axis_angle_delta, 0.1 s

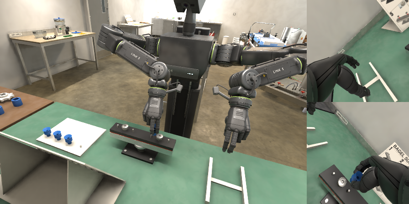R 550 14 153, 0 0 -100, 99 17 0, 20, tips 12 23 104, 20 54 105, 5 57 105, -9 36 47, -18 35 43. L 533 253 168, 0 0 -100, -100 -4 0, 66, tips 12 0 105, 20 -78 106, 5 -79 105, -8 -34 55, -18 -33 50. Base. Camera 1001 158 537, -82 -29 -50, -36 93 5

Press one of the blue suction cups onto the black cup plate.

right position: -1.1 4.3 -0.8; rotation: 0.43 -0.46 0.77 0.6; gripper: 0.5; thumb: 0.2 2.1 -0.7; index: -0.1 -0.8 -0.2; middle: 0.0 -1.3 -0.5; ring: 0.0 -0.1 0.0; little: 0.0 0.0 0.0
left position: 0.0 0.0 0.0; gripper: 6.6; thumb: 0.0 0.0 0.0; index: 0.0 0.0 0.0; middle: 0.0 -0.1 0.0; ring: 0.0 0.0 0.0; little: 0.0 -0.1 -0.1
